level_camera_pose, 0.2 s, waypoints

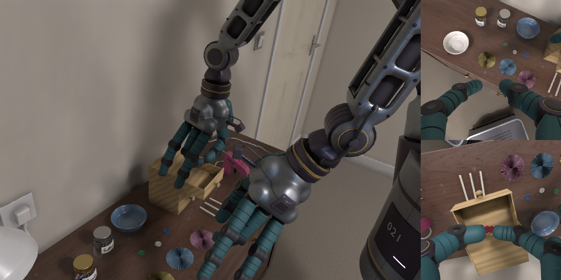R 37 608 880, -6 100 -6, -69 -8 -72, 10, tips 0 -24 208, 37 134 228, 0 15 211, -37 132 229. L 85 553 561, -54 83 11, 13 -4 99, 32, tips 0 31 232, 37 -162 209, 0 -29 235, -37 -162 209. Camera 799, 5 51 86, 99 -10 0
R509652470494600494431492428010t500500500i500500500m500500500r500500500 L521638390446583511513496599032t500500500i500500500m500500500r500500500

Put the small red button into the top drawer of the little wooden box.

R509654470494600494431492428000t500502499m500496498r500501500 L521638390446583511513495599031i500497497r500497497
